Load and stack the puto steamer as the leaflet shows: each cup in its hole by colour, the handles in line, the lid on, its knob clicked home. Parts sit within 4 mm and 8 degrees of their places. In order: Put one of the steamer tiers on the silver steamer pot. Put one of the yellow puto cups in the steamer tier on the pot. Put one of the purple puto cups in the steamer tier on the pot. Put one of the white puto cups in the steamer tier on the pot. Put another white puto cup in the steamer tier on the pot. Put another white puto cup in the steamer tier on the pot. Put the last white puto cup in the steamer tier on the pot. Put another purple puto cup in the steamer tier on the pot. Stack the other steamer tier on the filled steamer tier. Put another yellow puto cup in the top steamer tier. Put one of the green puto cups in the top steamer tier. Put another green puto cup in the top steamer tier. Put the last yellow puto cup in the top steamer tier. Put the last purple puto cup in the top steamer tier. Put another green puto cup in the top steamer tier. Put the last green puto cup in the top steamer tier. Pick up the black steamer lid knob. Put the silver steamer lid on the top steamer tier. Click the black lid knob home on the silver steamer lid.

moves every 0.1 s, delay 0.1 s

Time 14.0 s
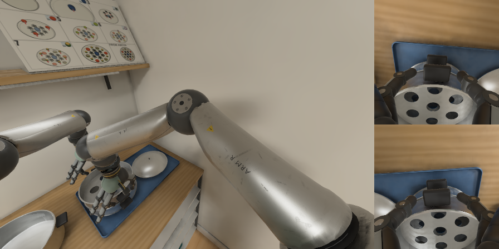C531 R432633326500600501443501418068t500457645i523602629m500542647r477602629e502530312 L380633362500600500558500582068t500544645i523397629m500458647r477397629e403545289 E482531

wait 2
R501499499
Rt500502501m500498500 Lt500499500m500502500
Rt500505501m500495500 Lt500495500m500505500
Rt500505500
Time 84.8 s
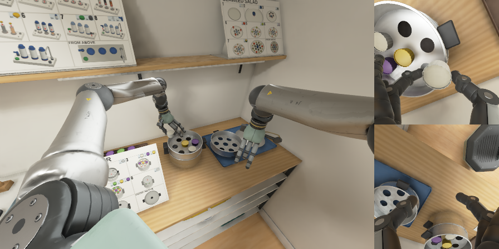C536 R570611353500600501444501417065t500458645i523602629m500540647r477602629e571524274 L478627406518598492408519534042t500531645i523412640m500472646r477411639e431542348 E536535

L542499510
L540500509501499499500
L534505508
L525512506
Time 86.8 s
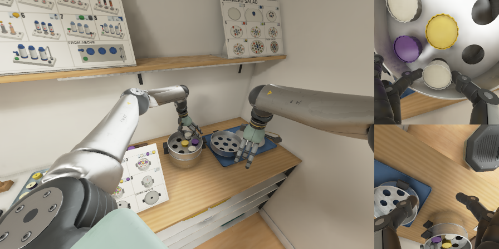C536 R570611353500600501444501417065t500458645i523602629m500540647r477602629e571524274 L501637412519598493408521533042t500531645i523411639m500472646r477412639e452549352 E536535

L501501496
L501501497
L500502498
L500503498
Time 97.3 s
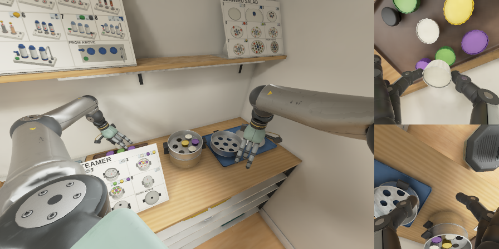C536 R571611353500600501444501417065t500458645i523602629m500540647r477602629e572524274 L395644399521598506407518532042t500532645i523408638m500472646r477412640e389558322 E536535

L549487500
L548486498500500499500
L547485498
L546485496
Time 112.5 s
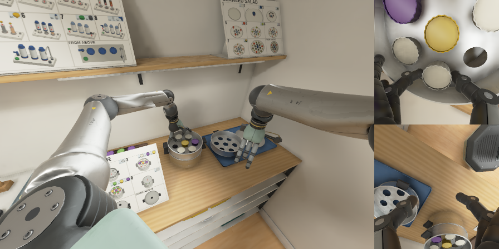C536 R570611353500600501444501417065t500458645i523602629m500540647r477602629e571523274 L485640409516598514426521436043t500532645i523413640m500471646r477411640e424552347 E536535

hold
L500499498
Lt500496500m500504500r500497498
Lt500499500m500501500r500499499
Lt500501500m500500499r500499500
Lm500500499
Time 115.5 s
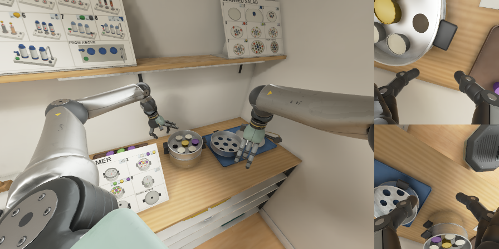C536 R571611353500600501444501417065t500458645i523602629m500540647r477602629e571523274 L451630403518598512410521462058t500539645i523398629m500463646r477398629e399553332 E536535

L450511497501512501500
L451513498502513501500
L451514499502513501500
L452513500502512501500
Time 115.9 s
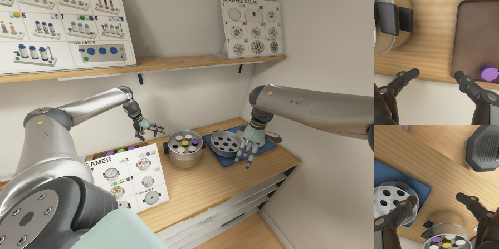C536 R571611353500600501444501417065t500458645i523602629m500540647r477602629e572524274 L432635402519598511405521478058t500539645i523398629m500463646r477398629e392556325 E536535

L453513499502512501500
L452513497502513501500
L452512496502513501500
L453510495502512501500
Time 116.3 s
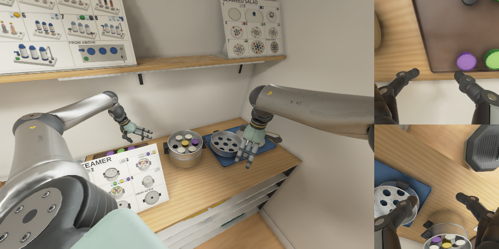C536 R571611353500600501444501417065t500458645i523602629m500540647r477602629e572524274 L411641402520597509402521497058t500539645i523398629m500463646r477398629e389558322 E536535

L452509491502513501500
L453506488502513501500
L453505484502512502500
L454504482502512502500
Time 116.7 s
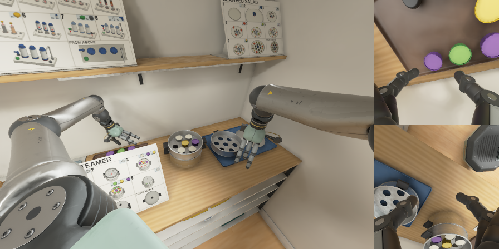C536 R571611353500600501444501417065t500458645i523602629m500540647r477602629e572524274 L387646398521597508404519519058t500539645i523398629m500463646r477398629e388559321 E536535

L458506482502512501500
L463509485501511501500
L473517489501507501500
L486523494
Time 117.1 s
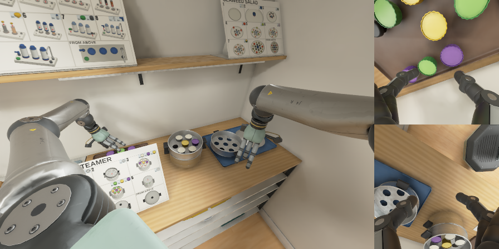C536 R571611353500600501444501417065t500458645i523602629m500540647r477602629e572524275 L372649393521597507407518533058t500539645i523398629m500463646r477398629e389560322 E536535

L494523496
L498520497
L500515498
L501510498
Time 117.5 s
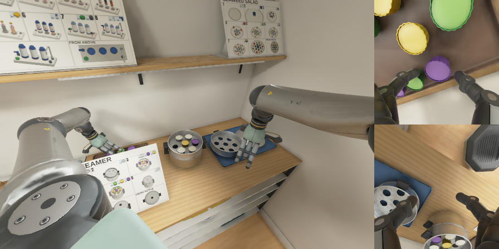C536 R571611353500600501444501417065t500458645i523602629m500540647r477602629e572524274 L370660392521598507407518534058t500539645i523398629m500463646r477398629e390562324 E536535

hold
L501500498
hold
hold
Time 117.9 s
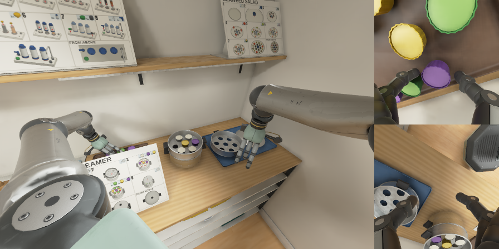C536 R571611353500600501444501417065t500458645i523602629m500540647r477602629e572524274 L370662392521598507407518534058t500539645i523398629m500463646r477398629e390562323 E536535

hold
hold
L501498498
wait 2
Lt500497500m500503501
L501498498t500495500m500505501
hold
Lt500495500m500505500
Lt500495500m500504500
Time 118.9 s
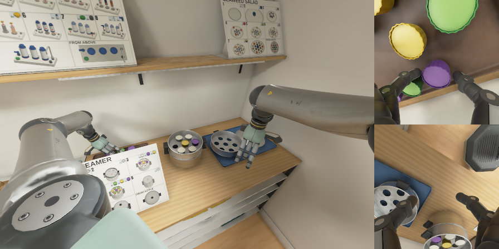C536 R571611353500600501444501417065t500458645i523602629m500540647r477602629e572524274 L370662392521598507407517534049t500535645i523398629m500468647r477398629e390562323 E536535

Lt500498500i500501501m500504499
Lt500495499i500504504m500508498r500505504
Lt500498500i500499500m500501500r500499500
Lt500496499i500501501m500504499r500501500
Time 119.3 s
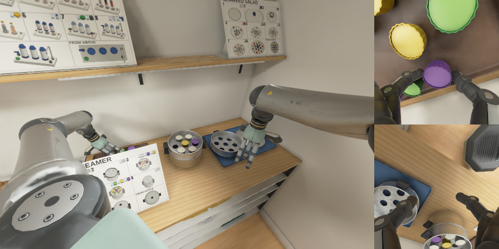C536 R571611353500600501444501417065t500458645i523602629m500540647r477602629e572524274 L370662392521598507407517534043t500533645i523399630m500471646r477400631e390562323 E536535

Lt500495499i500503502m500506499r500504503
Li500505504
Li500504503
Li500501501r500505504
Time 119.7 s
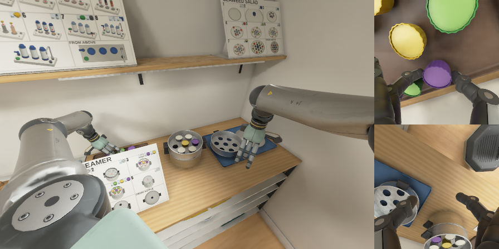C536 R571611353500600501444501417065t500458645i523602629m500540647r477602629e572524274 L370662392521598507407517534043t500532645i523406637m500472646r477403634e390562323 E536535

L501495498r500506504
L501490498i500499499r500506504
L501483498r500506504
L501477497
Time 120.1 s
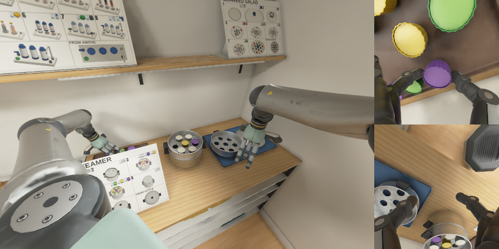C536 R571611353500600501444501417065t500458645i523602629m500540647r477602629e572524274 L370658392521598507407517534043t500532645i523407637m500472646r477410638e389561323 E536535

L504473498500501500500i500502501r500504502
L507471500500502500500i500503502
L518475504500504500500i500504502r500501501
L532485510499508500500i500504502
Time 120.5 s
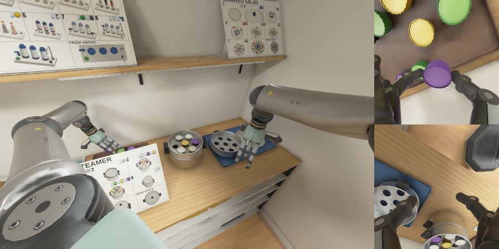C536 R571611353500600501444501417065t500458645i523602629m500540647r477602629e572524275 L373647393521598507408517537043t500532645i523409638m500472646r477414640e389559322 E536535

L543492514499511500500
L547495515499512499500i500502501
L548494513500513499500
L548492510500513499500
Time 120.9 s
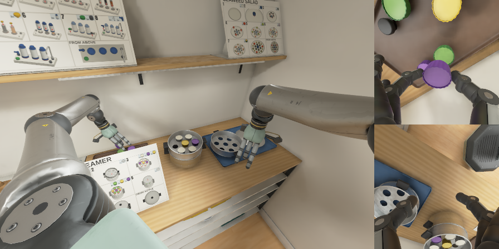C536 R571612353500600501444501417065t500458645i523602629m500540647r477602629e572524274 L392645400522597502417518552043t500532645i523413640m500472646r477413641e394558328 E536535

L548490506499512500500
L550487503500512500500
L550485500500513499500
L546484499500513499500
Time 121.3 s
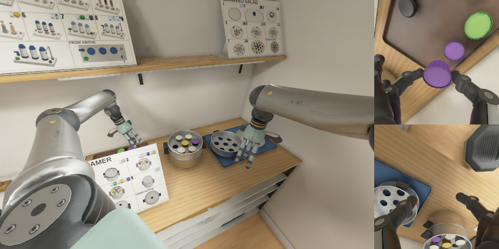C536 R571611353500600501444501417065t500458645i523602629m500540647r477602629e572523274 L413640402522597497428519567043t500532645i523413640m500472646r477413641e398557331 E536535

L546484499499513499500
L546484499499512499500
L548483500500512500500
L548484499500512500500
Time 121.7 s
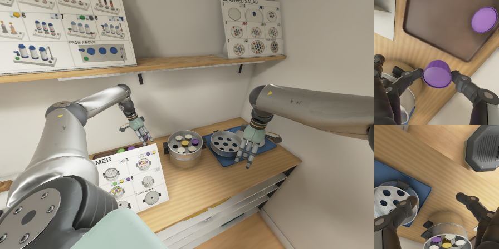C536 R571611353500600501444501417065t500458645i523602629m500540647r477602629e572524274 L434634403522597492442519579043t500532645i523413640m500472646r477413641e405552336 E536535

L548485498499512499500e528482516
L548486497499513499500e529479515
L548487494500513499500e527482512
L548491488500512500500e524489510
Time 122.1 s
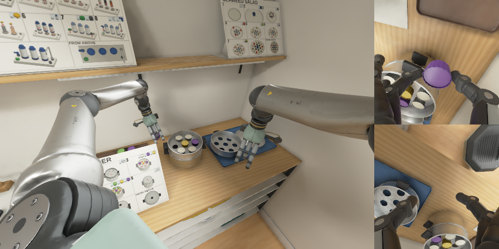C536 R571612353500600501444501417065t500458645i523602629m500540647r477602629e571524274 L455628402521597487458521589043t500532645i523413640m500472646r477413641e415545342 E536535

L547494484500512500500e522494509
L544498483500512499500e520496509
L539503483500510499500
L532508486500508499500
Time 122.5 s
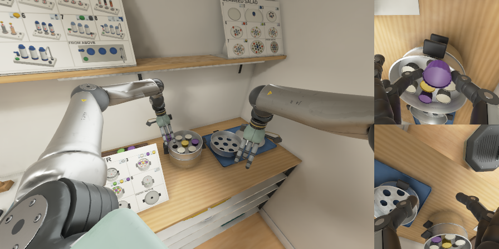C536 R570612353500600501444501417065t500458645i523602629m500540647r477602629e571524274 L474628396518597484474521594043t500532645i523413640m500472646r477413641e422543345 E536535

L523513490499505499500
L511517495500502500500
L503517497
L499513498
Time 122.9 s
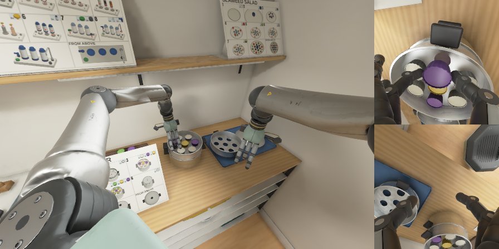C536 R570612353500600501444501417065t500458645i523602629m500540647r477602629e571524274 L480636393517597483479521595043t500532645i523413640m500472646r477413641e425546346 E536535

L499507499500500499500
hold
hold
hold
hold
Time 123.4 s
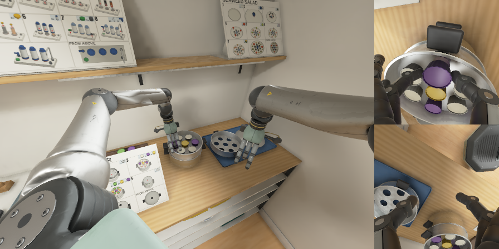C536 R570612353500600501444501417065t500458645i523602629m500540647r477602629e571524274 L480638393518597482479521595043t500532645i523413640m500472646r477413641e425547347 E536535

L499499498
L499500499
L499500499
L500501499
L500502498
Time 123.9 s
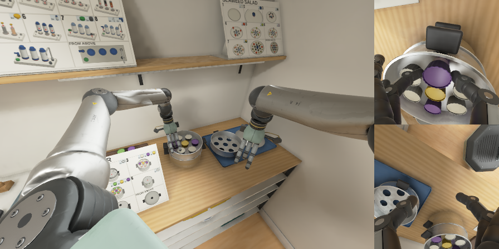C536 R570612353500600501444501417065t500458645i523602629m500540647r477602629e571524274 L479638394518597482479521595043t500532645i523413640m500472646r477413641e425547347 E536535

L500502498
L500502498
L500501498
hold
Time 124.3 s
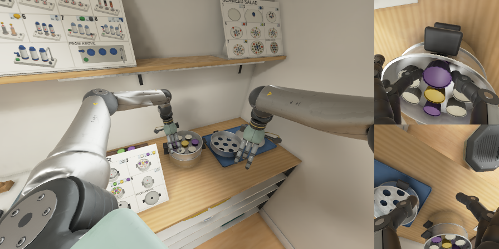C536 R570612353500600501444501417065t500458645i523602629m500540647r477602629e571524274 L479640394518597482479521595043t500532645i523413640m500472646r477413641e425548347 E536535

L500499498
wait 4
L499499498
hold
hold
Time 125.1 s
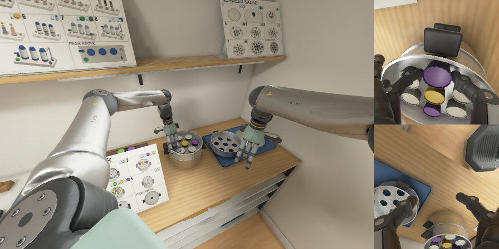C536 R570612353500600501444501417065t500458645i523602629m500540647r477602629e571524274 L479640394518597482479521595043t500532645i523413640m500472646r477413641e425548347 E536535

hold
Lt500498500m500503500
Lt500500501m500501500
Lt500501500m500499500
hold
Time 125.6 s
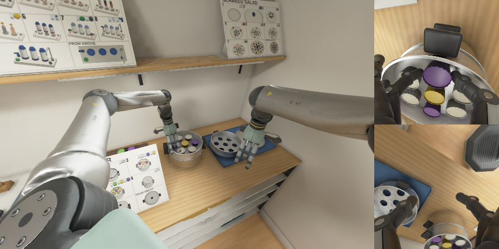C536 R570612353500600501444501417065t500458645i523602629m500540647r477602629e571524274 L479640394518597482479521595044t500533645i523413640m500471647r477413641e425548347 E536535

Lt500501500m500499500
Lt500502500m500499500
Lt500504500m500496500
Li500498499m500495500r500498499
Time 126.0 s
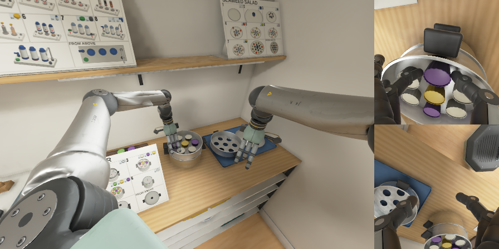C536 R570612353500600501444501417065t500458645i523602629m500540647r477602629e571524274 L479640394518597482479521595048t500534645i523413640m500469647r477413641e425548347 E536535

Li500492495r500491494
Li500490493r500488492
Li500490492r500489492
Li500492494m500499500r500493494
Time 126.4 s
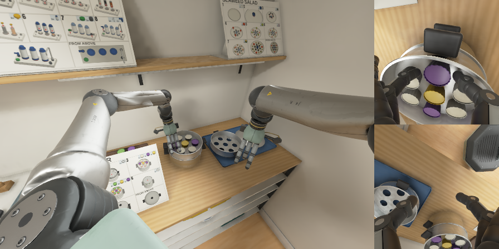C536 R570612353500600501444501417065t500458645i523602629m500540647r477602629e571524274 L479640394518597482479521595054t500537645i523403633m500465647r477401633e425548347 E536535

Lr500496496
Li500497498r500497497
Li500498499
hold
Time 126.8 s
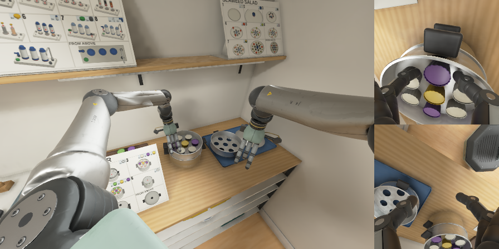C536 R570612353500600501444501417065t500458645i523602629m500540647r477602629e571524274 L479640394518597482479521595054t500537645i523397629m500465647r477398630e425548347 E536535

hold
R498500497500501500500t500498500m500502500 L500492498t500501500m500499500
R496501496500502500500 L499485499
R495501495500504500500 L499477500i500498498
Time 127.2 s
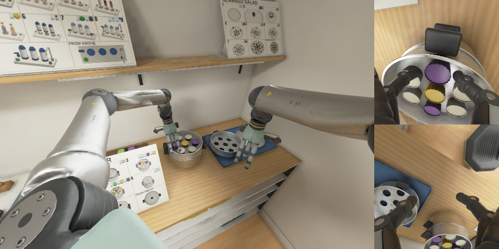C536 R569612352500600501442501419067t500457645i523602629m500542647r477602629e571524274 L479636394518597482479521595055t500537645i523399631m500464647r477398629e425547346 E536535

R495501496500505500500 L501473501t500501500m500499500
R494502496500504500500 L506478501501505501500
R492503495500505500500 L512485501502510501500
R491504495500506500500 L515492501502513500500
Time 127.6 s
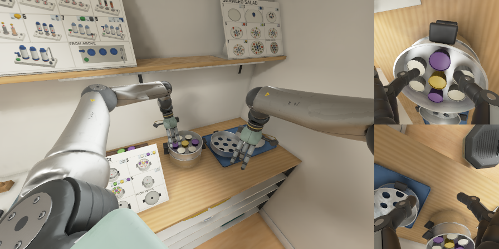C536 R567613352501600501437501423068t500456645i523602629m500542647r477602629e572524275 L481628395516597483486520597056t500538645i523399631m500464646r477398629e428543347 E536535

R491504496501506500500 L517497501502516500500e525493505
R489504496501507500500 L517500501503517500500e526493505
R488504495500508500500 L517499501503517500500
R486505494500508500500 L516499500503517500500
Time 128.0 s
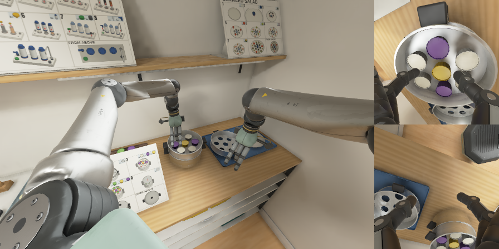C536 R562615351501600501429501430068t500456645i523602629m500542647r477602629e572525275 L488628396512598483510516598056t500538645i523399631m500464646r477398629e437539349 E536535

R485506494500509500500 L516500500503518500500
R485506494500510501500 L517500500504518499500
R486506494500510501500 L517500500504517499500
R486506494500509500500 L516500500503516500500
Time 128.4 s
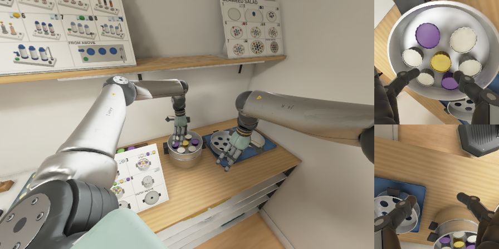C536 R555618349500600501418501442068t500456645i523602629m500542647r477602629e572527275 L496628397508599485539511592056t500538645i523399631m500464646r477398629e445538350 E536535

R484506494500509500500 L517499500503517500500
R485505495500510500500 L517499500503517500500
R486505495500510500500 L516499501503517500500
R486505494500510500500 L516499501503517500500
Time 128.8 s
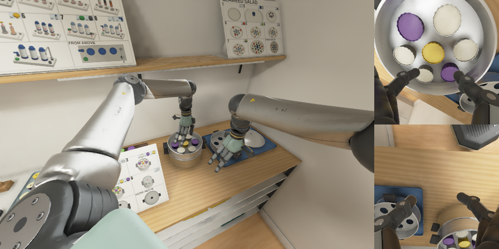C536 R549621348501600501412501453068t500456645i523602629m500542647r477602629e571529277 L502628398505599487558508581056t500538645i523399631m500464646r477398629e454537350 E536535

R485506493500510500500 L517499501503517500500
R485506494500510500500 L517500500503517500500
R485506494500509501500 L517500500503517499500
R486506494500509500500 L517500500503517499500
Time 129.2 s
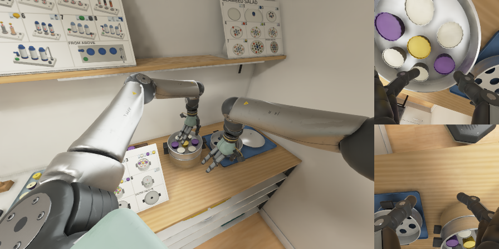C536 R542624346500600500405500469068t500456645i523602629m500542647r477602629e570532278 L511629399502600490580504560056t500538645i523399631m500464646r477398629e462536349 E536535

R487505494500509500500 L516500500504517500500
R487505495500509500500 L517499501504517500500
R488504495500508500500 L517498501503517500500
R489504496500507500500 L517499500503517500500
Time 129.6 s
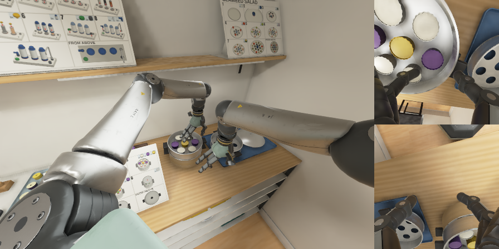C536 R537626344501600500402501480068t500456645i523602629m500542647r477602629e568534279 L517629401500600494591502541056t500538645i523399631m500464646r477398629e470535348 E536535

R490504496500507500500 L516500500503516500500e518506497
R490503496501506500500 L514499500503515499500
R491502496501505500500 L512499500502514499500
R493502496500505501500 L511498499502512500500e513507498
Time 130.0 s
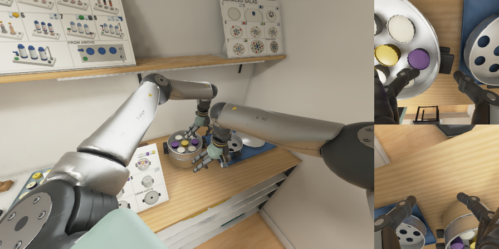C536 R532628343501600501401501489068t500456645i523602629m500542647r477602629e567536280 L523629401500600498598500519056t500538645i523399631m500464646r477398629e475535347 E536535

R494503496500504501500 L509499498502510500500e512508499
R496502497500503500500 L508499499502508500500
R496501496500503500500 L506499500502506500500
L503499499501503500500
